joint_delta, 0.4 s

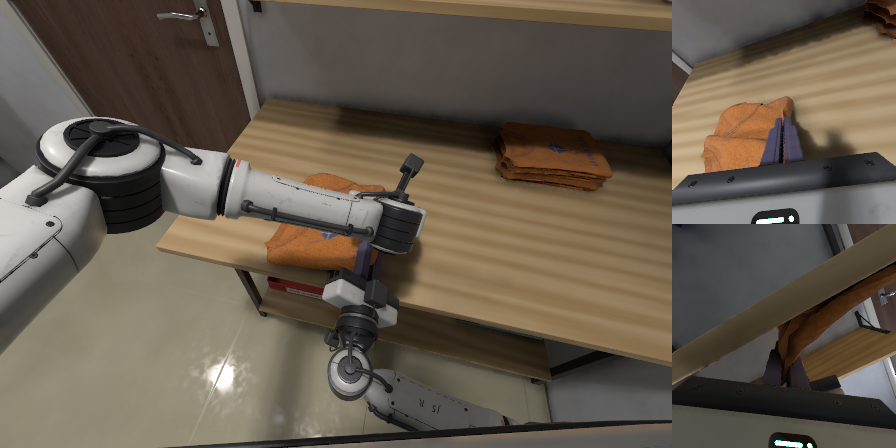R joints 7 14 -64 99 -78 -80 -53, 480 -95 836, 96 -26 0, 21 77 61, 8. L joints 84 -6 -111 83 34 -72 -90, 560 -113 835, 75 -9 -66, -26 -95 -16, 4. Torso joints 332. Base. Head -3 52. Camera 145 -4 1294, 62 -3 -78, -5 -100 0

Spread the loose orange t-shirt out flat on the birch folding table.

R484550504518505503594498 L474441495434498502492497
